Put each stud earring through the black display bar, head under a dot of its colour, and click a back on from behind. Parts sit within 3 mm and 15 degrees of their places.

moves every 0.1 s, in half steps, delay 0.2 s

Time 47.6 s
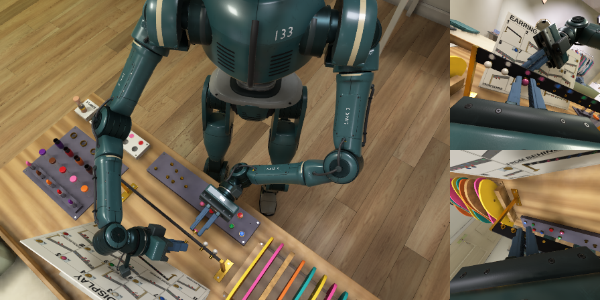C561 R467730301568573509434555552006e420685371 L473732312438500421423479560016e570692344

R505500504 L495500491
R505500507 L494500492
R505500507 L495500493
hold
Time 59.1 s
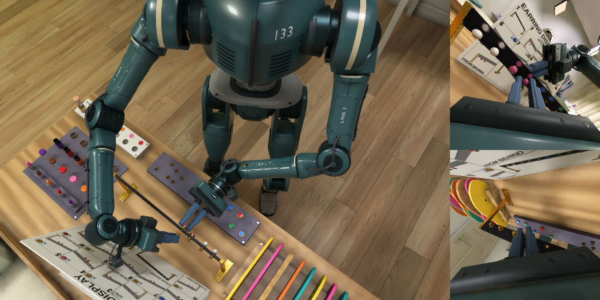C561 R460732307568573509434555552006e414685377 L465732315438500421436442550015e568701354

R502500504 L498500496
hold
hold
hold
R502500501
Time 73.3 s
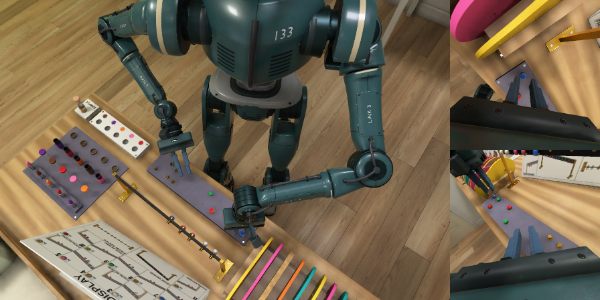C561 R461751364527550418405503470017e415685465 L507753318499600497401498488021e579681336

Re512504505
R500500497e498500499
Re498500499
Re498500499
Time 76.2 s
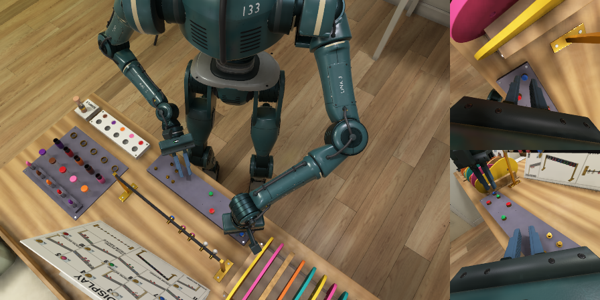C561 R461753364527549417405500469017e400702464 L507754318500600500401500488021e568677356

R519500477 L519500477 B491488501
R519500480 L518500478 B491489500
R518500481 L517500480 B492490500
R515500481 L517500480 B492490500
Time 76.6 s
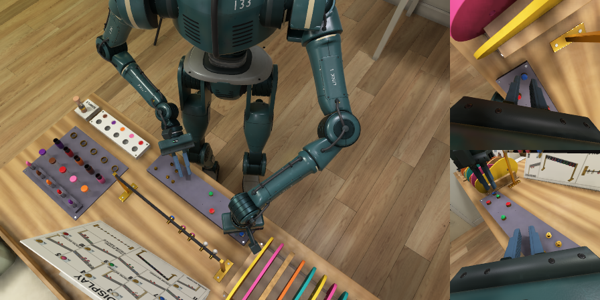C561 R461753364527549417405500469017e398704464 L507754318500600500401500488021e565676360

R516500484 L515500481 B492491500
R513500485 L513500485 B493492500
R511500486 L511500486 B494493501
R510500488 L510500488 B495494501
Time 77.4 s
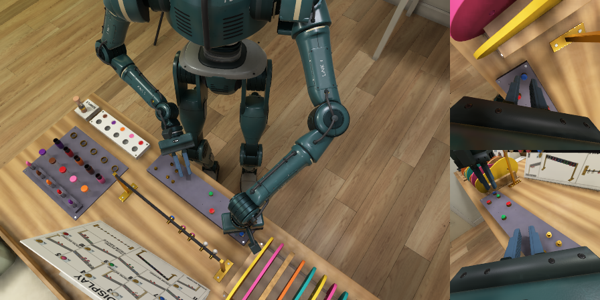C561 R461753364527549417405500469017e396708463 L507754318500600500401500488021e559675366

R501500498
hold
hold
hold
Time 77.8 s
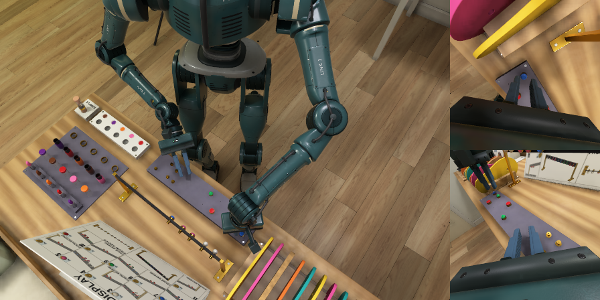C561 R460753364527549417405500469017e396708463 L507754318500600500401500488021e559675367

hold
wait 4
R479500493 L503508500
R462500487 L503518500
R453502482 L503524500
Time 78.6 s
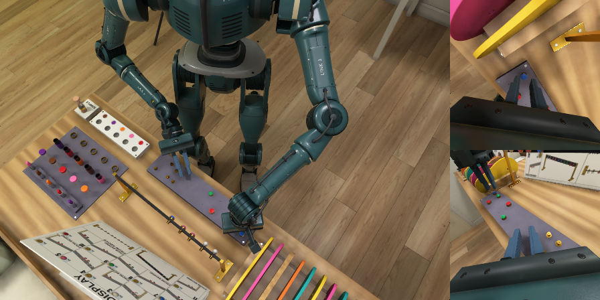C561 R460753364527549417405500469017e396708463 L507754318500600500401500488021e559675367

R457504483 L503522500
R469508487 L503518500
R481512495 L500512500
R491514498 L500508500
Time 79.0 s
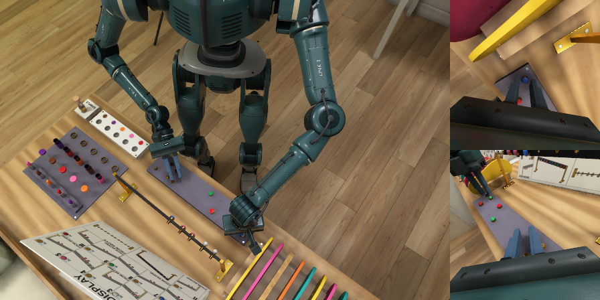C561 R452753361527549417405500469017e390705462 L507758318500600500401500487021e558677368

R497512500
R500508500
R500506500 L498500499
hold
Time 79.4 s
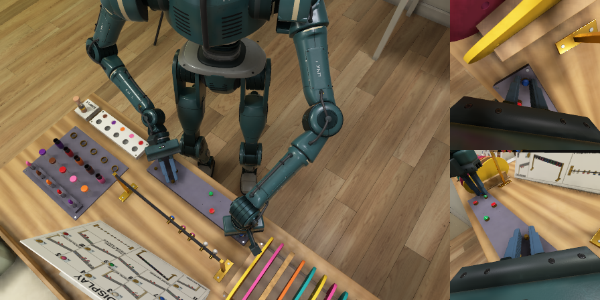C561 R449756360527549417405500469017e390705462 L507760318500600500401500488021e557678368

hold
hold
R500500500500500500490 L500500500500500500479
hold
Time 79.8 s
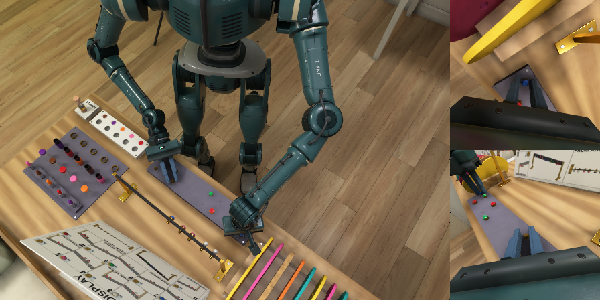C561 R449757360527549417405500469017e390705462 L507760318500600500401500488021e557678368

hold
hold
R500494500 L500490500
R500482500500500500497 L500474500
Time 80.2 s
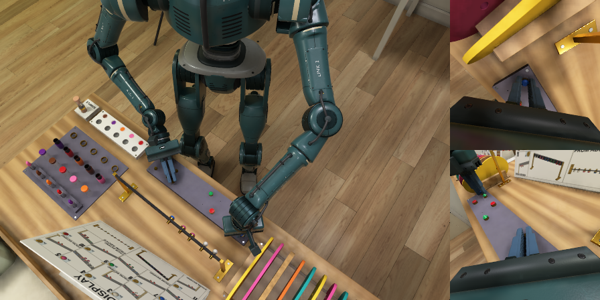C561 R449757360527549417405500469006e390705462 L507760318500600500401500488015e557678368

R499460494508502496500 L495458503490504502500
R499438486528504492500 L482450509475510505500
R497426479544506487507 L467450515464514509500
R494428472554508485500 L453456519457516511500
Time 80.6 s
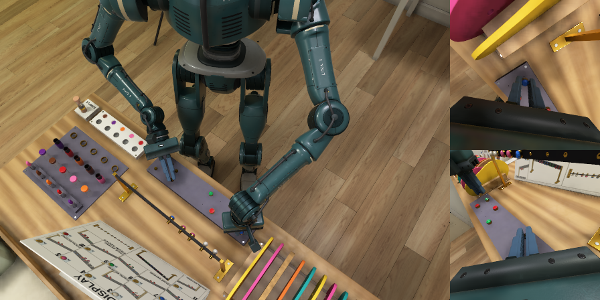C561 R449751360527552419405504470006e387704460 L506754319499600495401498490015e560676368

R495428465556510482500 L443462523454518512500
R494428451557512477500 L434466526450520513500
R493428440560512474500 L429468527446522515500
R493432427561514470500 L424470526443522515500
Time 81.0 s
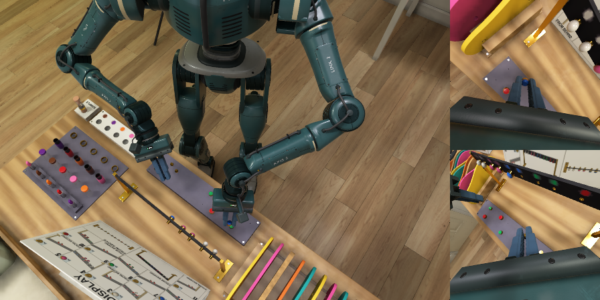C561 R448733351532577445405528485006e375690433 L494743323486591460401488507015e570676371

R494436420559516466500e537474401 L420472525443522515500
R495450415555516465500 L421474523443522515500
R493464414551514464500 L424476520446522515500
R494484422545512464500 L430478515450520513500
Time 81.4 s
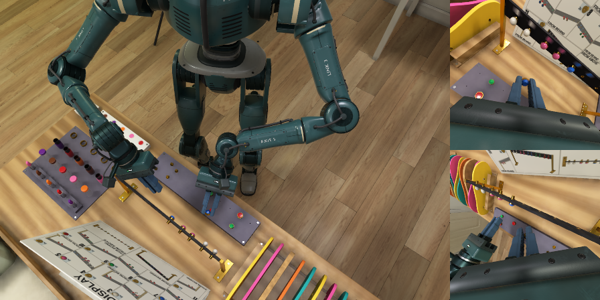C561 R446720334547585476415551512006e382684412 L478738329468565431406484529015e568684375

R497508441538510467500 L438484509454518512500
R497524453535510470500 L441486509457516511500
R497532466530510473500 L444486505453518513500
R500536482525508476500 L444488498446520515500e462526515
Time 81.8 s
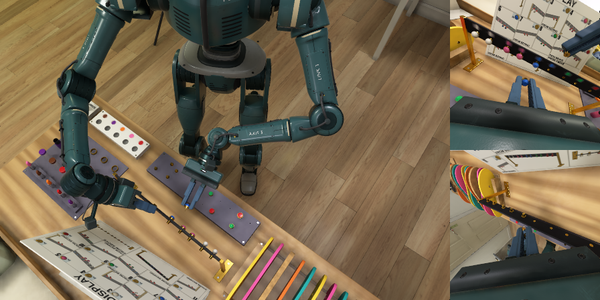C561 R445720321568574496432564536006e395680397 L464734332453536420412488547015e561692379

R499532494514504486500 L454492493450520513500
R498516499507502495500 L466494490464516509500
L481496492479508503500
R499500502500500500500
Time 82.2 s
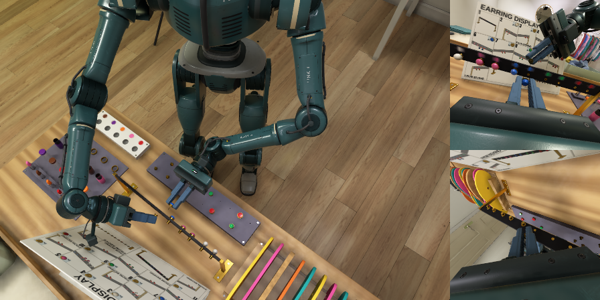C561 R445725318576565502441567545006e402679392 L454732331441506420420497559015e555696381

L498498499497500500500
hold
hold
hold
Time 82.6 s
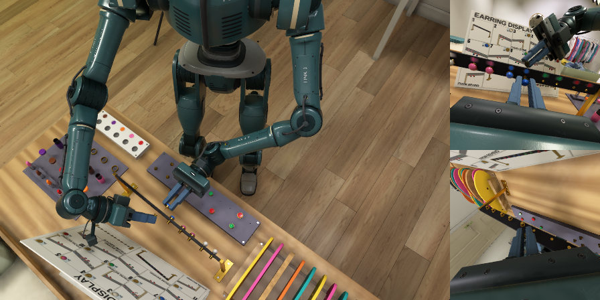C561 R445725319576565502441567546006e403679392 L453732330439500421421500561015e552696382

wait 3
R500512500 L497500495
R499522502 L494500492501502498500
R499526502 L494500492
R502524501 L495500493
R502518501 L494500495
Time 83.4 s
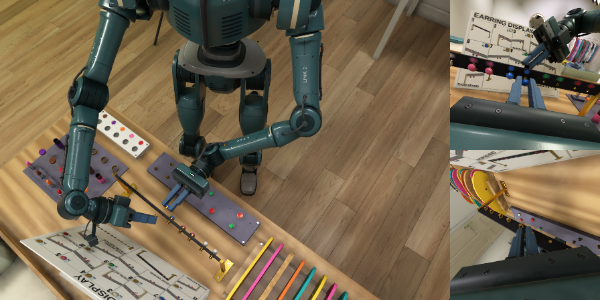C561 R445728319576565502441567546006e404680391 L452732329438501421421501562015e551696381

R502512501 L494500492
R502506504 L493500489
R505502507 L492500488
R505500507 L494500492
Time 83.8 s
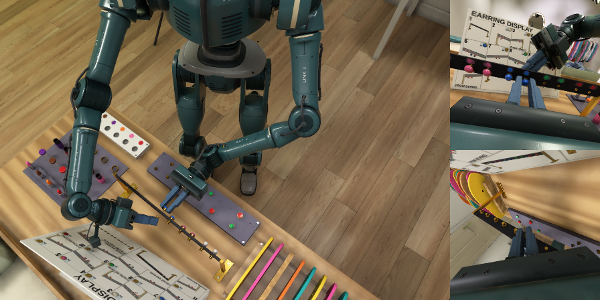C561 R445732319576565502441567546006e405680392 L450732328438501422422500562015e550696381

R503500505 L495500493
hold
hold
hold
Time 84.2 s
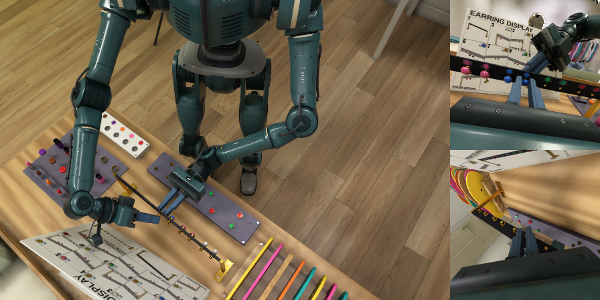C561 R446732321576565502441567545006e404682393 L450732327438501421421501562015e549696380

hold
R503500503
R505500504
R505500507
R503500505
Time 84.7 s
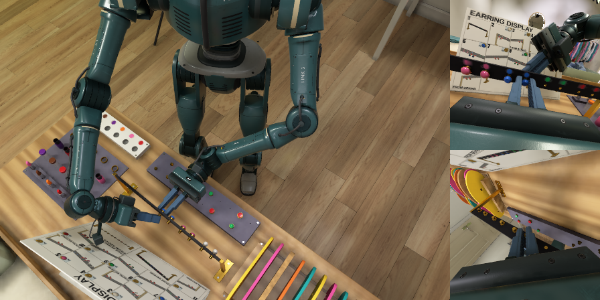C561 R446732321576565502441567546006e403682394 L450732327438501421421501562015e549696380

hold
R505500504
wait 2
R505500504501498498514 L497500495500498500514
R505500504501498498511 L497500495500498500505
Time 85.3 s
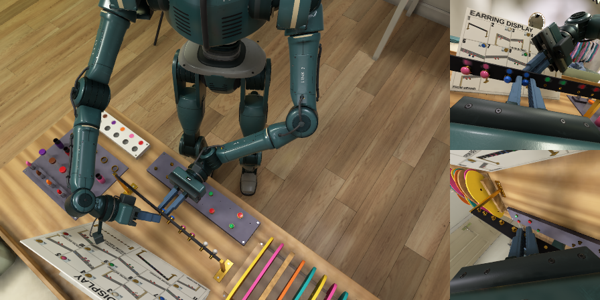C561 R446732321576565501441567546006e403683394 L449732327438501421421501562015e549696380

hold
hold
hold
hold
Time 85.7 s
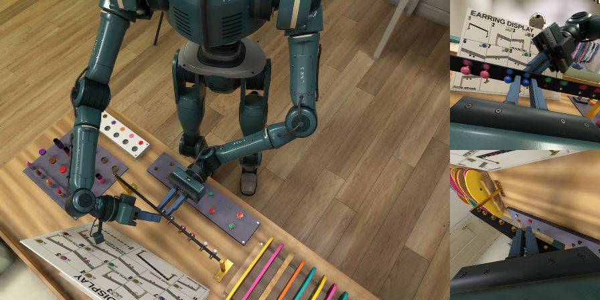C561 R447732322576565502441567545012e403683394 L449732326439501421421501561019e548696381

R494498498 L505500507
R485492493 L517500524
R481476492495502506500 L532502534508498499500
R483454496489506517500 L540504527519492495500
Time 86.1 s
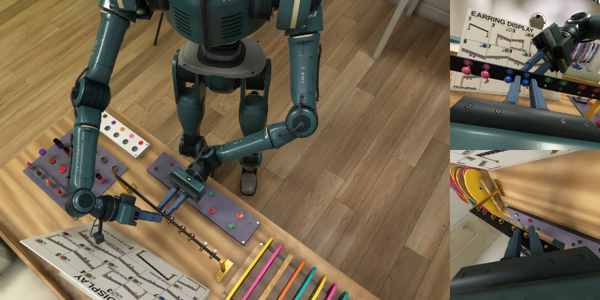C561 R446731321576565502441567546017e403683394 L450732327439501421421500561020e549696381

R485440503482510524500 L543504517528488492500
R492444519480510528500 L544508510533488491500e541484495
R501456540479510529500 L547512503536486491500
R505462551477510531500e437494552 L549512497539484491500
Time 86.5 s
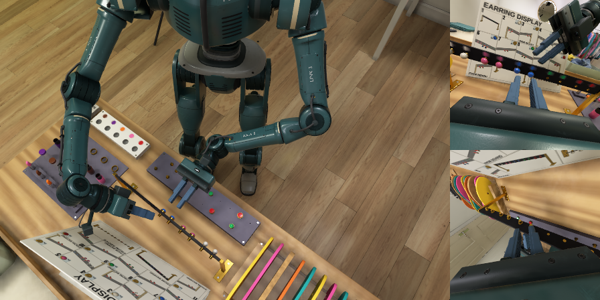C561 R442721321567574492435563543017e395682398 L459733333444516419417495556020e558696382

R512484564472512537500 L556514495543482489500
R520512579470514543500 L564518491550480487500
R527538584467516546500 L567522488557478485500
R526552578465518546500 L570526485560478484500
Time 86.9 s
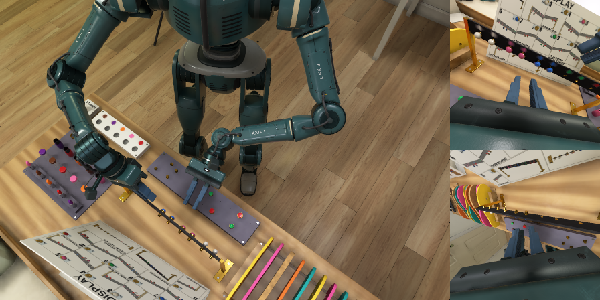C561 R444716333543586473423551539017e382682409 L470736332456544422410487542020e565691380

R524564569465518546500 L570530485560478484500
R523572560465518546500 L570532485560476484500
R519578549463518548500 L565536484560476484500
R517582540462518549500 L561538483560476484500
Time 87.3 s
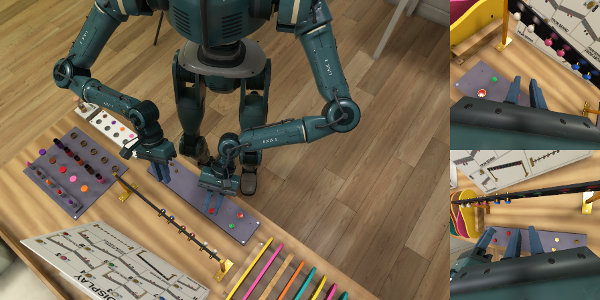C561 R450731351503584446413529539017e384692419 L487742328478581446403485517020e571680373

R513576529464518550500 L550540484561476486500
R510566519465518549500 L537538489561476486500
R507550511470514540500 L522534495550482487500
R503538505479508529500 L510526498533488491500
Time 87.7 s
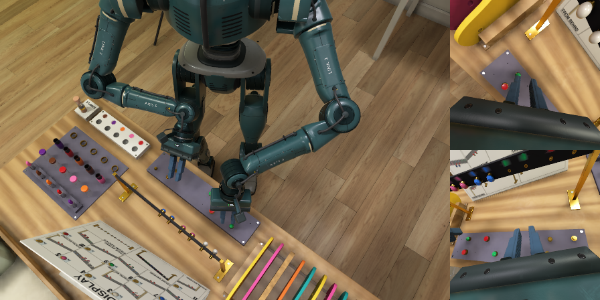C561 R453746358472565430411510545017e396702421 L497749325493597478400492497020e567676370

R502522501487504515500 L504518501519492495500
R502508501495502506500
hold
L500500500
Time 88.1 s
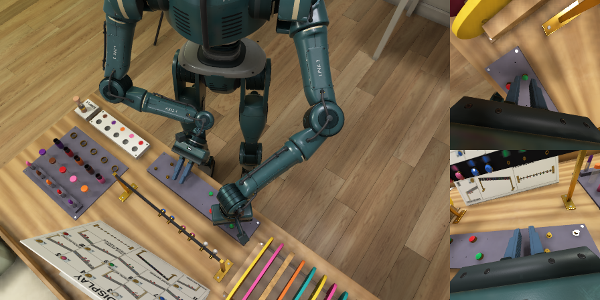C561 R454753359457548424413500550017e408707422 L499754324500600501401500488020e557677367

hold
R498500499
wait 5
R481500510 L500508500
R463500519 L500518500
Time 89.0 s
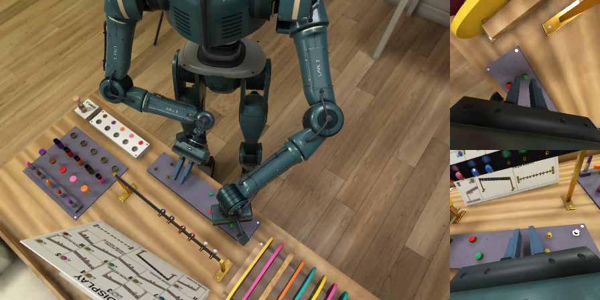C561 R454753359457548424413500550017e408707422 L499754324500600500401500488020e557677367

R457502524 L499522502
R458504523 L499520502
R470510517 L500516500
R484514510 L500512500
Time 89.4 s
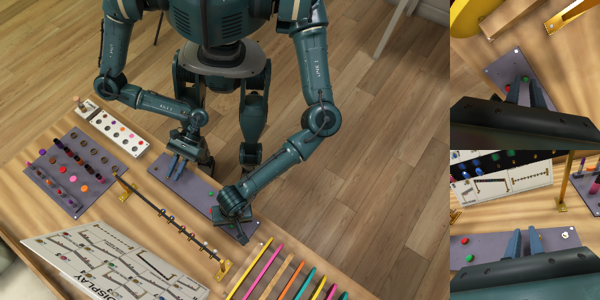C561 R446753363457548424413500550017e400706426 L499758324500600500401500488020e555678368

R492516504 L500508500
R497514500
R500510500 L500502500
hold
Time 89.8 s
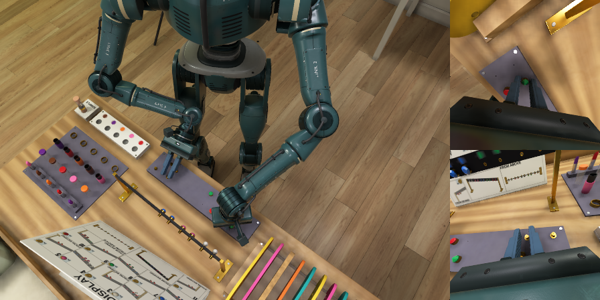C561 R443755365457548424413500550017e399706427 L499760324500600500401500488020e555679368

hold
hold
R500500500500500500490 L500500500500500500480
hold
hold
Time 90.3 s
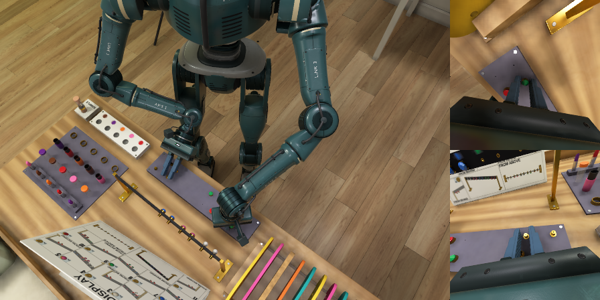C561 R443757365457548424413500550017e399706427 L499760324500600500401500488020e555679368

hold
R500494500 L500490500
R500482500500500500497 L500474500
R497462495509500492500 L493458502490504502500
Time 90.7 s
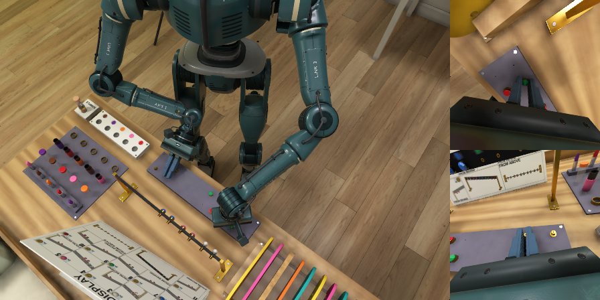C561 R443757365457548424413500550006e399706427 L499760324500600500401500488014e555679368

R496438489522498479500 L478448508475510505500
R492422478535494467507 L460446517458516510500
R490414465543490458500 L441450524449520515500
R488416454547490453500 L429458530446522515500
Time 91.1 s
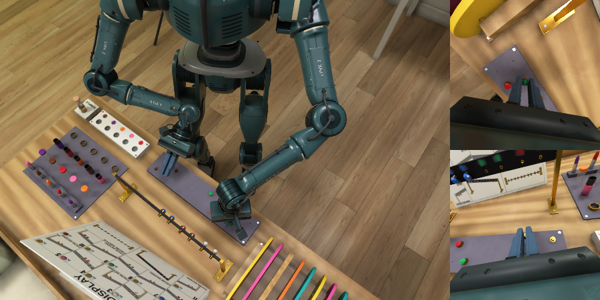C561 R443747363463561430413504549006e391701425 L496751325497599488400496493014e562676368

R488422446548490451500 L425464529443522515500
R487430437549490453500 L420468528443522515500
R486436429549490453500 L420470528443522515500
R487446422548492451500 L421472523443522515500
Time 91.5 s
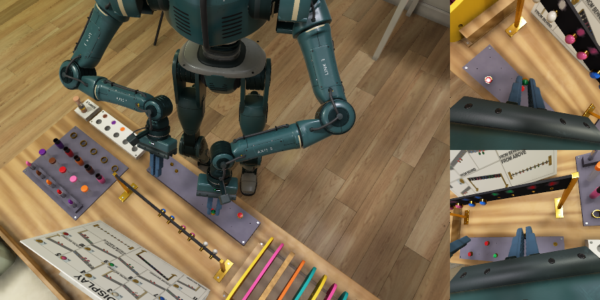C561 R440729353494588453413518546006e381688418 L482742331481585451402486513014e564680371

R488460420545492454500 L424476520446522515500
R490474424543492458500 L428480518449520515500
R493494440536492462500 L437482513454518512500e466528513
R496514455532494467500 L446486510458516510500e465522510
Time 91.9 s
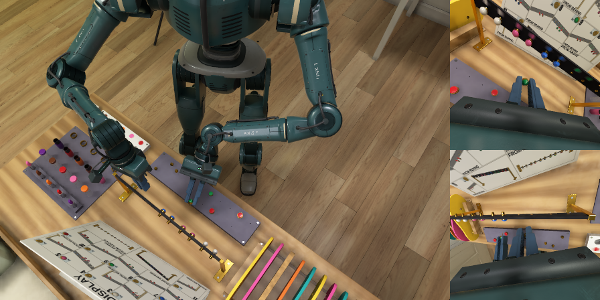C561 R437718336528595486419531549006e385680405 L465736337463557427408484535014e557688375

R496526463530494470500 L448486506461514509500e465520510
R498530475527496473500 L446488502456516513500e463522516
R497534487522498479500 L446490497449520515500e459520515
R498526496513498487500 L455492494454520512500
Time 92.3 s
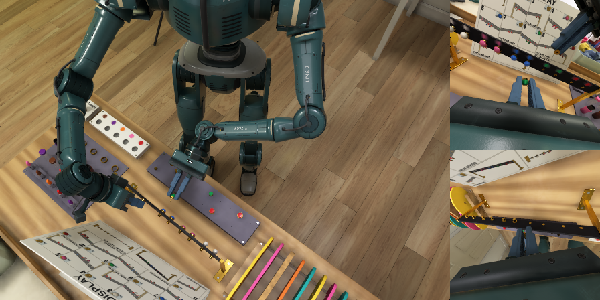C561 R436720327549587507424538553006e393678396 L454734339452534419413489548014e552691376

R500514500 L468496492467514509500
L482498493481508505500
hold
R497500500
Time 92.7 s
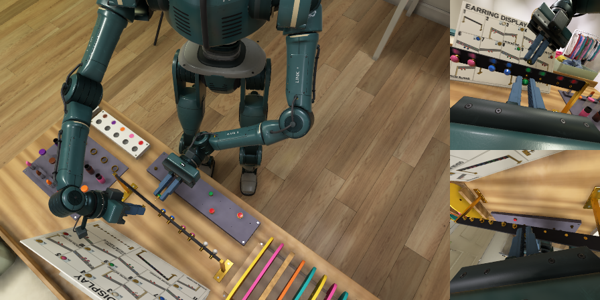C561 R436725325558580517428541556006e400676391 L444732338440503420420498560014e544694379

L501498498
hold
hold
hold
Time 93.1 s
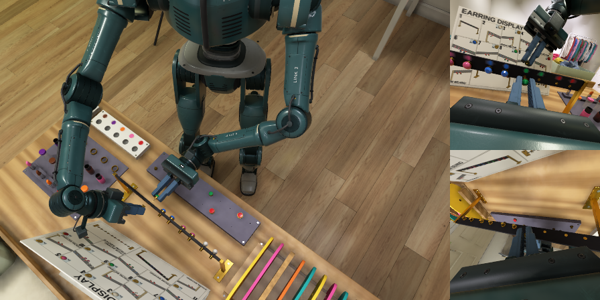C561 R436725325558580517428541556006e400676391 L444732337438500421421500562014e543694379

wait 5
R502512501 L498500496
R503524503 L496500492
R503528503 L495500491501500498500
R502526501 L495500493
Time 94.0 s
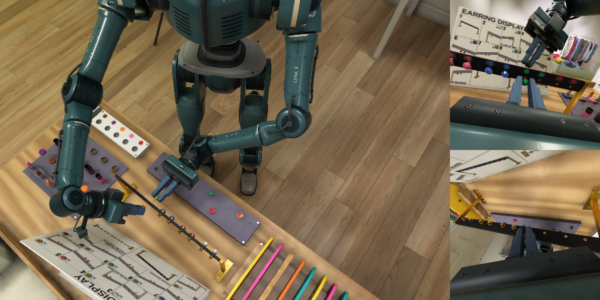C561 R436727326558580517428541556006e400676391 L444732337439500421421500561014e543694379

R502520501 L492500494
R503512503 L494500492
R505506504 L493500489
R503502505 L493500489
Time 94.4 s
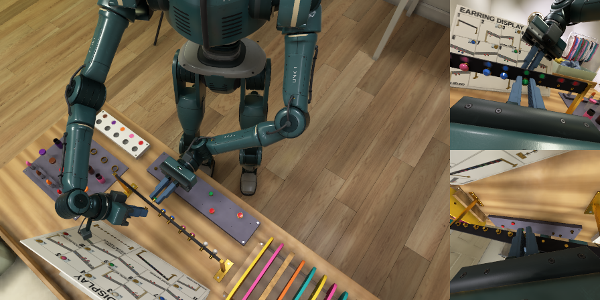C561 R436732326558580517428541556006e402678391 L442732335438501421421500562014e541694379

R503500505 L495500491
R503498505 L495500493
hold
R502500501 L498500496
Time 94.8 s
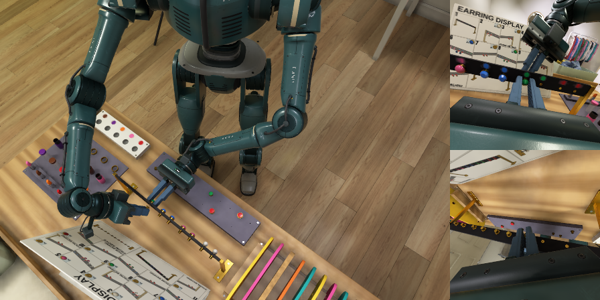C561 R437732327558580516428541556006e401679393 L441732333438501421421500562014e540694379

hold
hold
R503500503
R503500505
R503500505
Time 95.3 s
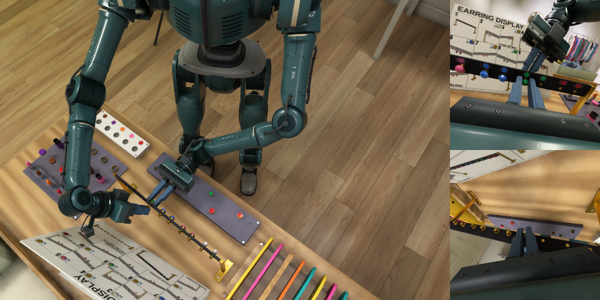C561 R437732328558580517428540556006e401679393 L441732333438501421421500562014e540694379

R503500505
R505500504
hold
hold
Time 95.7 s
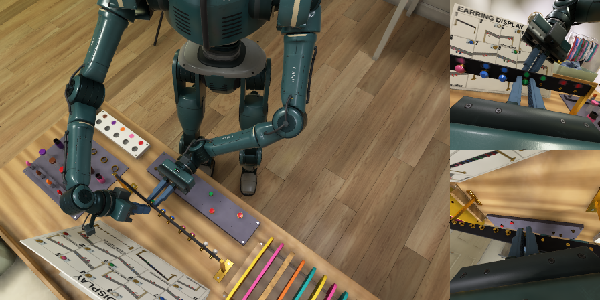C561 R438732328558580516428541556006e400680394 L441732333438501421421500562014e540694379

R505500504501500498514 L498500496500500500514
R505500504501500498511 L498500496500500500506
hold
hold
L504500508
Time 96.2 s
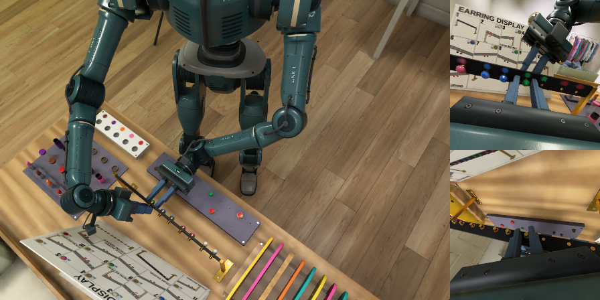C561 R438732329558580516428541556017e400681394 L441732333439501421421500561019e540694379

L517500524
L535504536509498495500
L545506540527496486500
R495496496 L553510536542494477500e562478484
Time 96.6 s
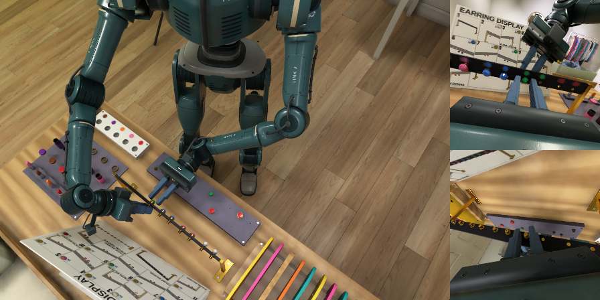C561 R438732329558580516428541556017e400681394 L443732336439502421421500561020e542694379

R486490491 L561514532553492471500e557464475
R484468492492496504500 L567520529556492466500e549456473
R487438500478492508500 L565524525556492466500
R497428516465488510500 L560526521554492469500
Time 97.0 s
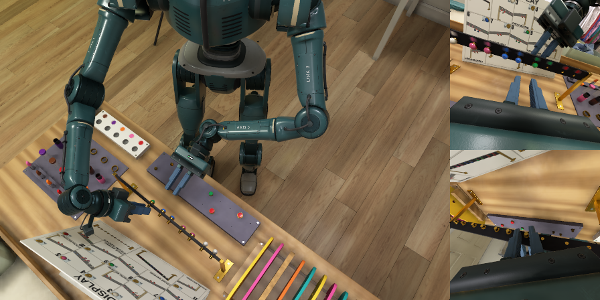C561 R436729327557581515427541555017e399679394 L457735344448543426417495556020e557688375

R512444539463486511500 L553524518549494473500
R525462554463486511500 L548522514542494475500
R532476565463486511500 L547526513542494475500
R542496578456484513500 L551534514549492473500
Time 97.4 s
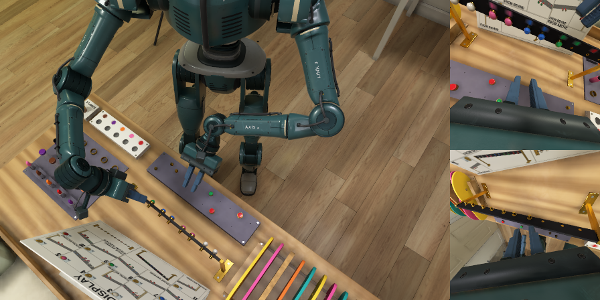C561 R438717334549587498419546536017e386681405 L469740348464575445413495550020e561679370

R553518590449480515500 L555542512555490468500
R556538595445478517500 L546546510559490466500
R554550591443478515500 L532542508558492467500
R552562584443478515500 L518534507546494476500
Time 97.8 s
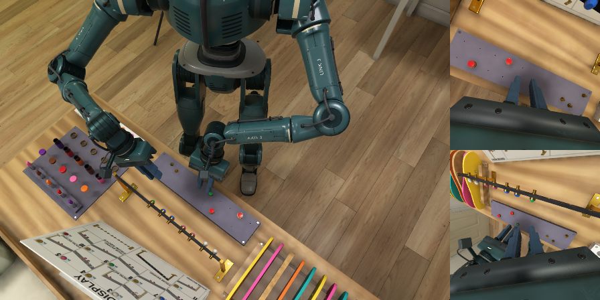C561 R447718350541588475411545512017e379685418 L479747350483594471410497543020e561675367

R549572576442478517500 L508526506530496483500
R542580563443480515500 L503514503515498491500
R533582551443480515500
R522576536442480517500
